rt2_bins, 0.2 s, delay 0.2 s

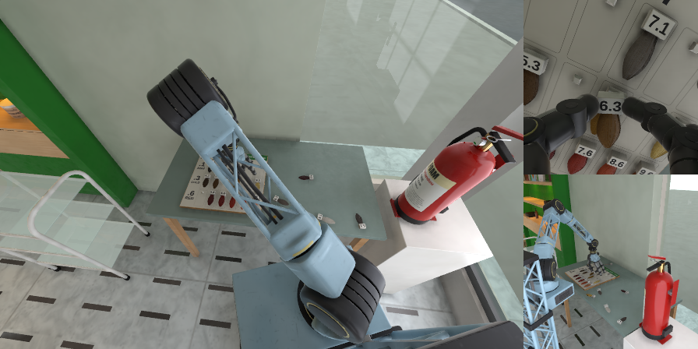R 718 164 73, -1 0 -100, 7 -100 0, 22, tips 0 -24 175, 30 95 176, 0 21 178, -30 95 177. Camera 14 186 916, 61 -14 -78, -23 -97 0

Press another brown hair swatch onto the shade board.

0 129 136 124 129 128 110 243 128 128 128 128 128 128 128 128 128 128 128 128
